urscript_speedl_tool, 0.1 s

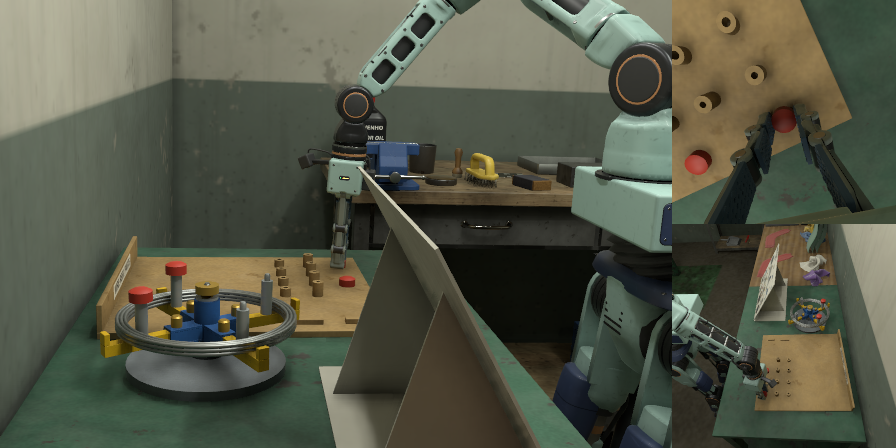R 19 366 1443, -6 100 1, 10 0 99, 26. Base. Camera 1249, 1 21 98, 100 -4 0

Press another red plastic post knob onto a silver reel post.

speedl(in_tool([0.002, 0.001, -0.028, 0.00, 0.00, 0.00]), a=5)
rq_move(229)
set_base([0.000, 0.000, 0.00])
